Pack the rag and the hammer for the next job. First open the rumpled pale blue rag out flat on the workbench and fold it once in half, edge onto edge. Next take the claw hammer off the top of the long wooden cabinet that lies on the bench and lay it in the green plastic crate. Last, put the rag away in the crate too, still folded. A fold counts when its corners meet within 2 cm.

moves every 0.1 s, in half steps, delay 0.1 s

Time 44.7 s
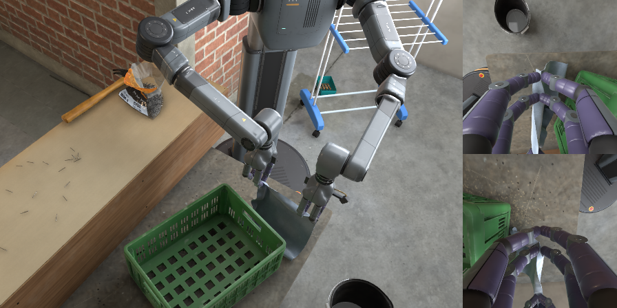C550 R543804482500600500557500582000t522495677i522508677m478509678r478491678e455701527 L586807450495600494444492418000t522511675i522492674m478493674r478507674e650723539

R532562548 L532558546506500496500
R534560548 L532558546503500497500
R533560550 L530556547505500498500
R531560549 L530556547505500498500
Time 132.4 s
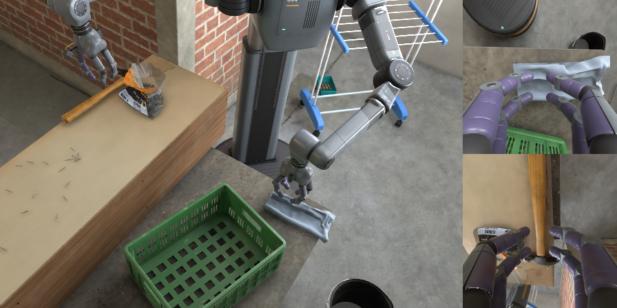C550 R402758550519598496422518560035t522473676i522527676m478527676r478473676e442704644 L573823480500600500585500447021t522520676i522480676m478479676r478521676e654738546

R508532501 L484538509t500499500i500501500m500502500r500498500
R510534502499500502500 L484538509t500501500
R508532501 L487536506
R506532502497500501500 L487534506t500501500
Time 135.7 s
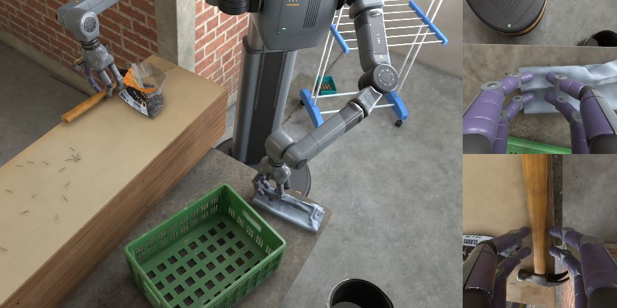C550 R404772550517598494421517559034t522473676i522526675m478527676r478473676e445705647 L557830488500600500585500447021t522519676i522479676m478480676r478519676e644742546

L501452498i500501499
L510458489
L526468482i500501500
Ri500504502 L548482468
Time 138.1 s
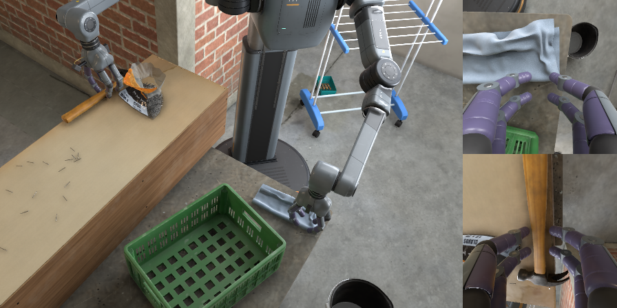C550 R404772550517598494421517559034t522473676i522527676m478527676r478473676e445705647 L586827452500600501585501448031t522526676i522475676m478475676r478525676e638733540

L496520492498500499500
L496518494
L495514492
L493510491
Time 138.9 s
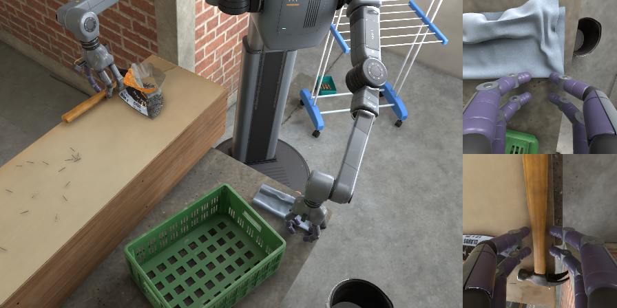C550 R404772550517598494421517559035t522473676i522527676m478527676r478473676e445705647 L584833448500600500585500448032t522526676i522475676m478475676r478525676e627733539

L496510492
hold
hold
L500502500
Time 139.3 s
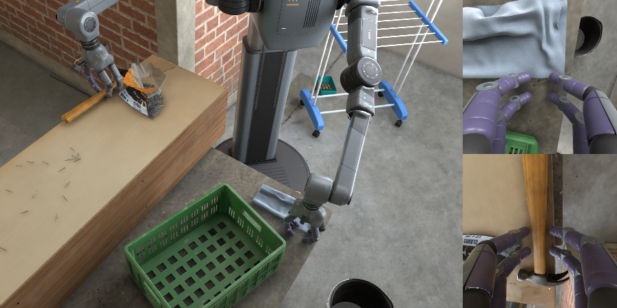C550 R404772550517598494421517559034t522473676i522527676m478527676r478473676e445705647 L584834447500600500585500448032t522526676i522475676m478475676r478525676e624732539

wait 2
L500504500
Rt500505500i500498501m500495500r500504500 L500502500
Ri500495500m500494500r500505500 L500486500i500499501
Rt500506500i500495500m500499500r500505500 L500468500t500500501
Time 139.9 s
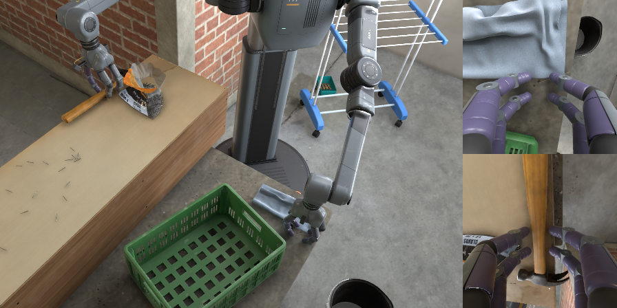C550 R404772550517598494421517559031t522475676i522526676m478526677r478475676e445705647 L583834447500600500585500448032t522526676i522475675m478475676r478525676e625732539

Rt500500499i500495500m500500499r500505500 L500454500
Ri500495500r500505500 L502452501i500501500
Rt500498500r500505500 L502452501
Ri500494500r500500499 L504452501t500502500i500498500m500498500r500502500
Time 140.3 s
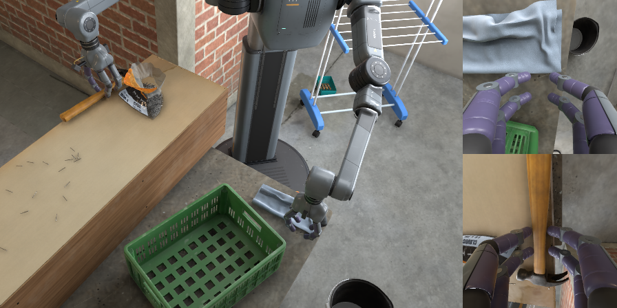C550 R404772550517598494421517560027t522477676i522523676m478526676r478479676e445705647 L584826447500600499585500448033t522526676i522474676m478475676r478525676e631731538

Rr500500499 L522450504
Ri500493499 L545450506t500503500i500497500m500497500r500503500
Ri500493499 L563448508t500504500i500497500m500496500r500504500
Ri500493499r500501500 L573444509
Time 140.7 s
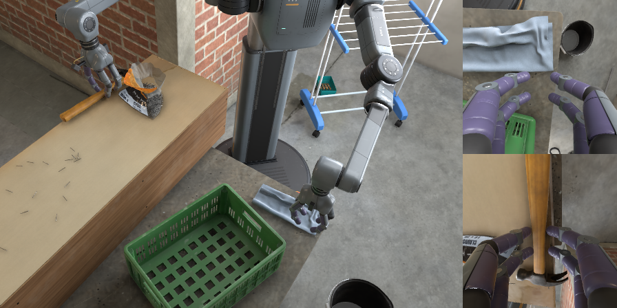C550 R404772551517598494422517560027t522476676i522522677m478526676r478478676e445705647 L590813449500600499585500448038t522528677i522472676m478472676r478528676e646727539

L576444513t500505499i500495499m500495500r500505500
L574446512t500502499i500497499m500497500r500503500
Ri500492499 L574444512t500505500i500494500m500494500r500506500
Rt500501500i500497499 L575444510m500496500r500504500
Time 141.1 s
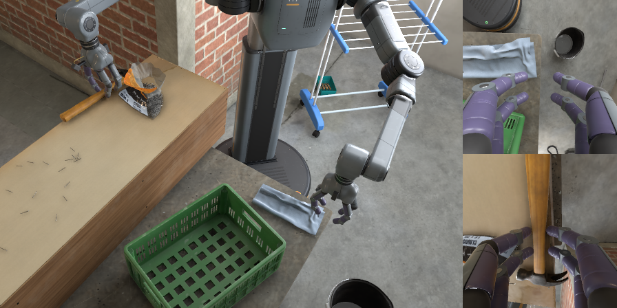C550 R404772551517598494422517560026t522476676i522521677m478526676r478478676e445705647 L606801451500600499585500448046t522533676i522467676m478467676r478533676e663723543

Rt500513495i500480492m500483494r500518493 L575444510t500506500i500494500m500494500r500506500
Rt500524490i500464482m500467486r500534484 L569448510
Rt500530485i500452472m500459478r500543475 L543468505i500497500
Rt500526487i500451471m500465481r500541476
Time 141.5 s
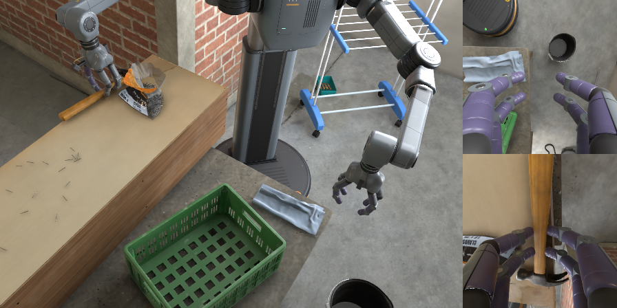C550 R404772551517598494422517560020t522482674i522521676m478517673r478483675e445705647 L622789453500600499585500448058t522539676i522462676m478461676r478538676e673719547

Rr500540477 Lr500501500
Ri500453473
R505502498498498499500
L502500501
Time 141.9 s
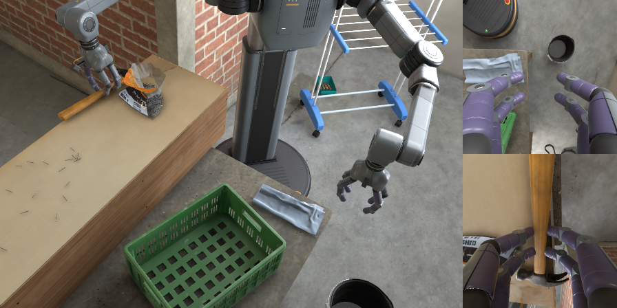C550 R404772551517598494422517560019t522482674i522521676m478517673r478483674e445705647 L622789453500600500585500448059t522540676i522461676m478461676r478539676e672719547

R504496495
R502488494
R498478493i500452471
R490472492
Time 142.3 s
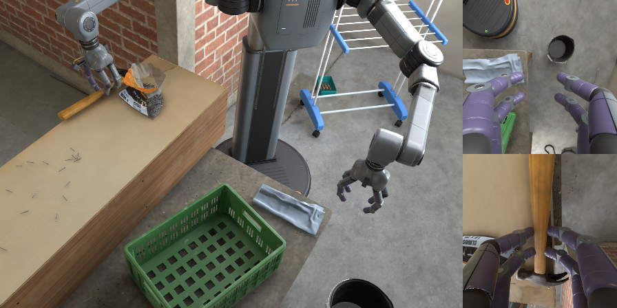C550 R404771550517598494422517560019t522482674i522520676m478517673r478484674e444704647 L622789453500600500585500448059t522540676i522461676m478461676r478539676e672719547

R481474493
R475472493i500453472r500536479
R477482494t501526487r500533481
R489492496
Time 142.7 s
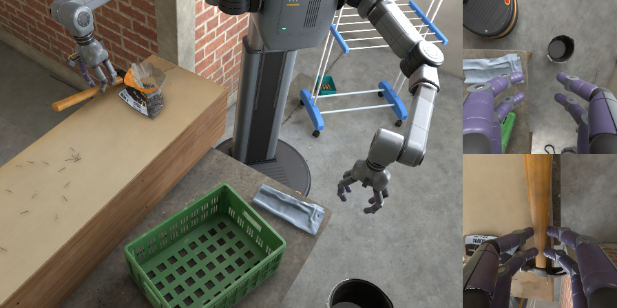C550 R399765549517598493422518559019t521481674i522519676m478515673r478487674e442703644 L622789453500600500585500448059t522540676i522461676m478461676r478539676e672719547

L502500501
hold
R504494501
R502496501503500499500
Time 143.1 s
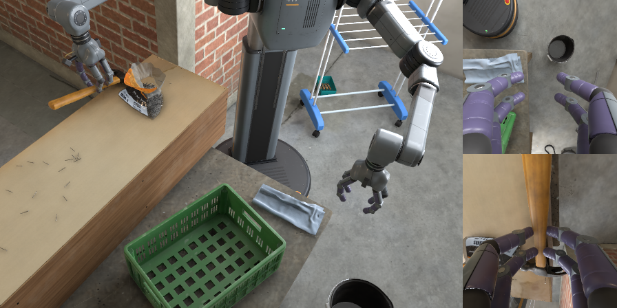C550 R399765548517598493421518559019t522481674i522519676m478515673r478487674e442703644 L622789453500600500585500448059t522540676i522461676m478461676r478539676e673719547

hold
R496498494503496499500 L498500499
R493498489503494499500e489504483 L500500500
R495500485503492499500
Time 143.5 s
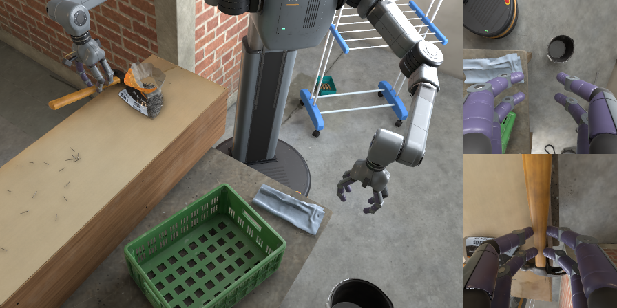C550 R398765547517598494420517558019t522481674i522519676m478515673r478487674e441703643 L622789453500600500585500448059t522540676i522461676m478461676r478539676e672719547

R495502485503492499500
R496506488503494499500
R496510492503496499500
R498518495
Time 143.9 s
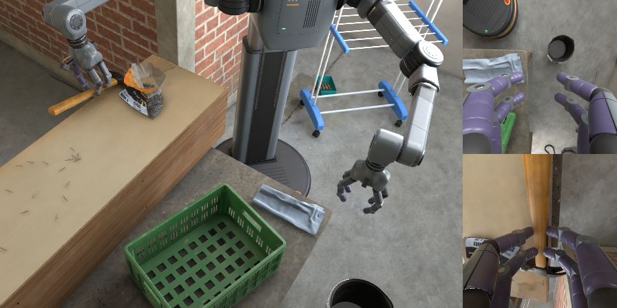C550 R397766545519598496418518554019t522481674i522519676m478515673r478487674e438703639 L622789453500600500585500448059t522540676i522461676m478461676r478539676e672719547

R499522497
R498522499499500504500
R500522500496500505500t500520491i500462480m500475488r500526488
R502516501t500507498i500486495m500492497r500510497
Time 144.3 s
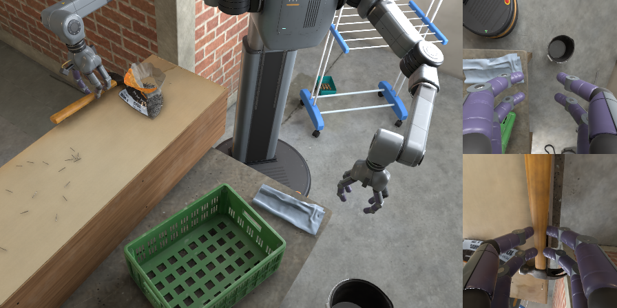C550 R397770544520598497417518553016t522482674i522518676m478513672r478486674e438703638 L622789453500600500585500448059t522540676i522461676m478461676r478539676e672719547

Rt500499500i500503501m500502501r500500499
Rt500498500i500504501m500503501r500499500
hold
hold
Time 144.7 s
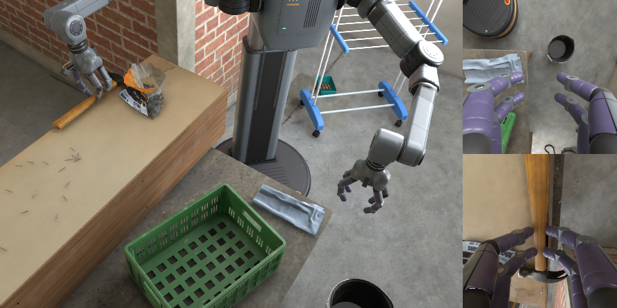C550 R397770544519598496417518553022t522480674i522521677m478515672r478485673e438703638 L622789453500600500585500448059t522540676i522461676m478461676r478539676e672719547

Rt500496500i500504500m500505501r500496501
R504508508501502503500t500492501i500508499m500510502r500488502
R510508514504502508500i500507499m500512503r500485503
R516502521505504510500t500497501i500503499m500508502r500486502e513498522
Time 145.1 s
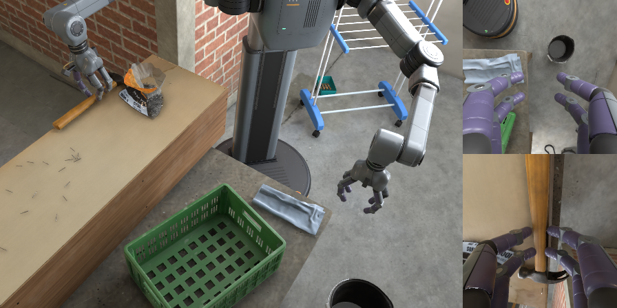C550 R397771545517598497417516554033t522474675i522526676m478522674r478478674e439703640 L622789453500600500585500448059t522540676i522461676m478461676r478539676e672719547

R521496525506504513500m500503501r500496501
R524496528506506513500
R524500528507506511500r500503500
R517504523e514482520
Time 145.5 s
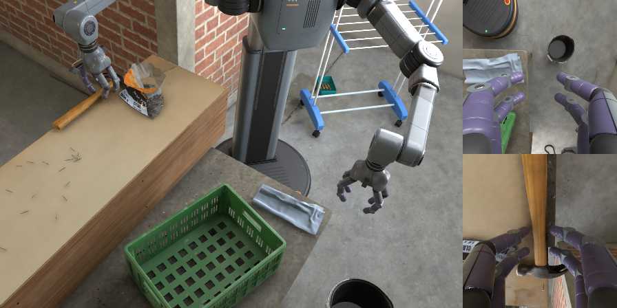C550 R401771549509600500418507557036t522473675i522528676m478528675r478471676e442701645 L622789453500600500585500448059t522540676i522461676m478461676r478539676e672719547

R512504515501500503500e510476514 Le499506502
R505504508e505480508
hold
hold
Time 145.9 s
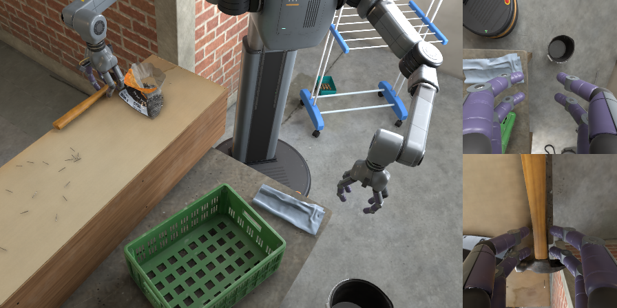C550 R404772553506600502419503558036t522473675i522528676m478528676r478472676e445697648 L622789453500600500585500448059t522540676i522461676m478461676r478539676e672720547

hold
hold
hold
hold
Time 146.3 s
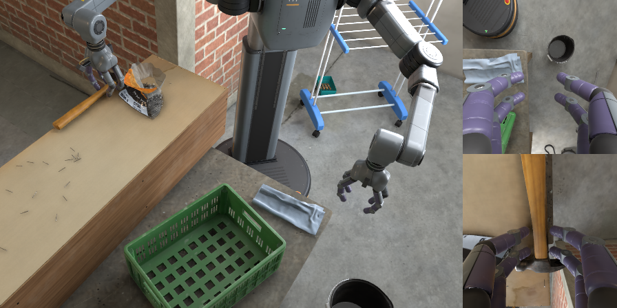C550 R404772553506600502419504558036t522473675i522528676m478528676r478472676e445697648 L622789453500600500585500448059t522540676i522461676m478461676r478539676e672720547

hold
R500504500500496500500
R497510501500494500500
R497508501500496500500
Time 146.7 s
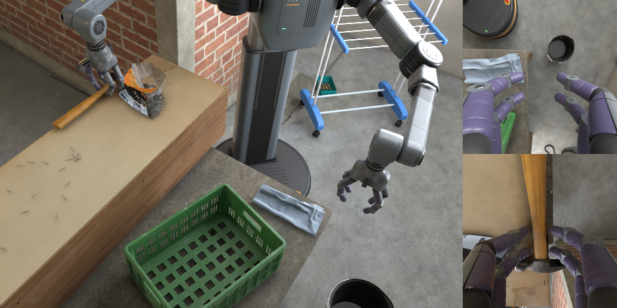C550 R404772553506600502417504556036t522473675i522528676m478528676r478472676e445697648 L622789453500600500585500448059t522540676i522461676m478461676r478539676e672720547

hold
Rt500507500i500492500m500496500r500504500
Rt500508500i500491500
Rt500503500i500496500m500496500r500504500
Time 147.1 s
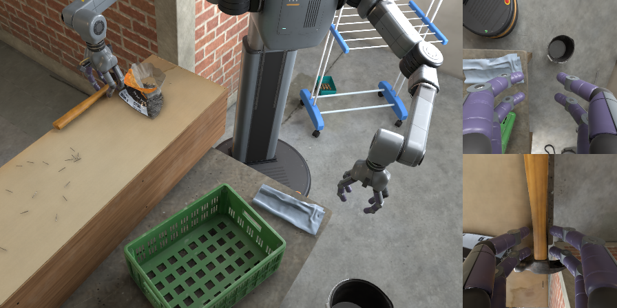C550 R404772553506600501417504555031t522475676i522524676m478526676r478474676e445697648 L622789453500600500585500448059t522540676i522461676m478461676r478539676e672720547

Rt500504500i500496500m500496500r500504500
Rt500504500i500501500m500496500r500504500
Rt500503500m500500501r500504500
Rt499500500i500499500m500499500r500501500
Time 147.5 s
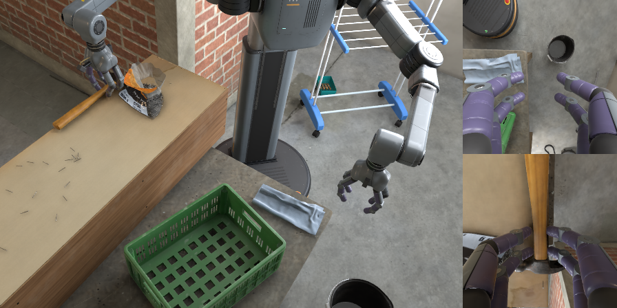C550 R404772553506600501417505555024t522478676i522521676m478523676r478479676e445697648 L622789453500600500585500448059t522540676i522461676m478461676r478539676e672720547

Rt500506497i500488496m500489496r500509496
Rt500516494i500475490m500475490r500522491
Rt500525489i500464481m500463481r500535482
Rt500526487i500462478m500460478r500540478
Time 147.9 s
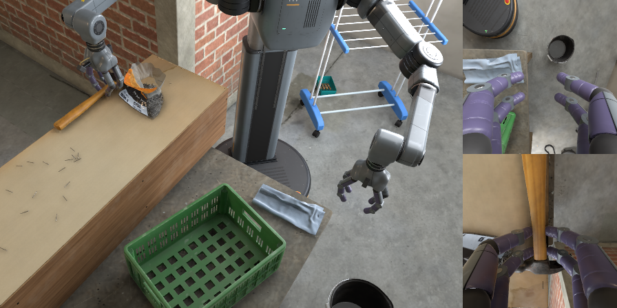C550 R404773553506600501417505555016t522481674i522516674m478520675r478481675e445697648 L622789453500600500585500448059t522540676i522461676m478461676r478539676e672720547

Rt500525488i500464480m500462479r500538479
Rt500526488i500462478m500460478r500540478
Rm500459477r500540477
hold
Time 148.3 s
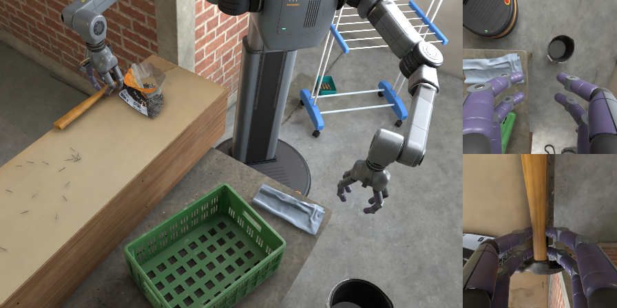C550 R404773553506600501417504555015t522482673i522516674m478519675r478482674e445697648 L622789453500600500585500448059t522540676i522461676m478461676r478539676e672720547

hold
hold
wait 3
R496500501
R494490498
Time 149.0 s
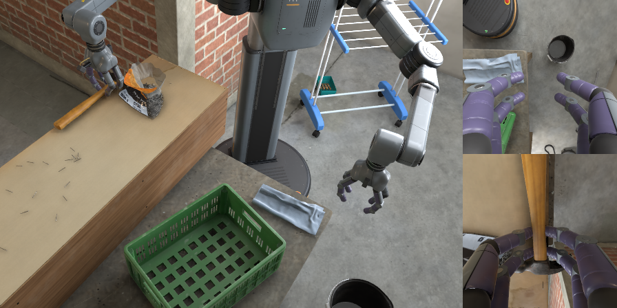C550 R404773553506600501417504555015t522482673i522516674m478519675r478482674e445697648 L622789453500600500585500448059t522540676i522461676m478461676r478539676e672720547

R493480495
R493472495
R493468495
R491462495e493500491
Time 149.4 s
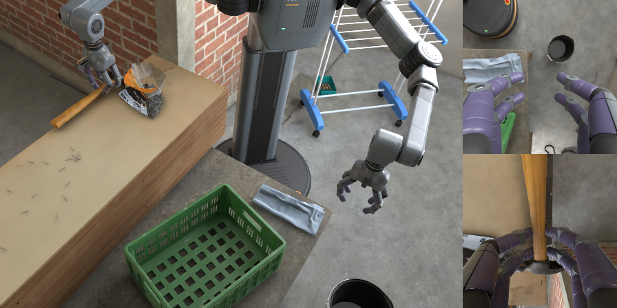C550 R402769552506600502417504556014t522482674i522516674m478519675r478482674e444696647 L622789453500600500585500448059t522540676i522461676m478461676r478539676e672720547

R493468495e495498492
R497484497
hold
hold
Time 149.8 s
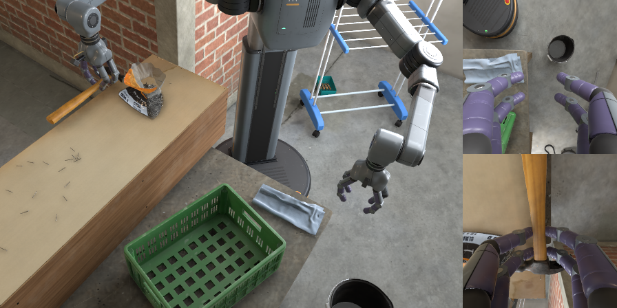C550 R400765551506600502417504555014t522482674i522516674m478519675r478482674e443695646 L622789453500600500585500448059t522540676i522461676m478461676r478539676e672719547

hold
R502494501501500498500
hold
hold
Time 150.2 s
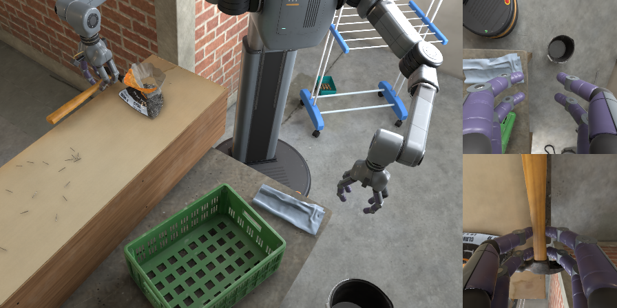C550 R401765551506600502417504555014t522482674i522516674m478519675r478482674e443696646 L622789453500600500585500448059t522540676i522461676m478461676r478539676e672719547

hold
hold
hold
hold
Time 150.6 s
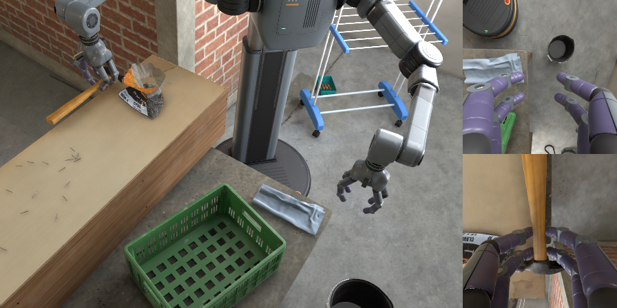C550 R400765551506600502417504555014t522482674i522516674m478519675r478482674e443696646 L622789453500600500585500448059t522540676i522461676m478461676r478539676e672719547

R485484482
R471472462503500499500
R466468454
R466470452e471500451
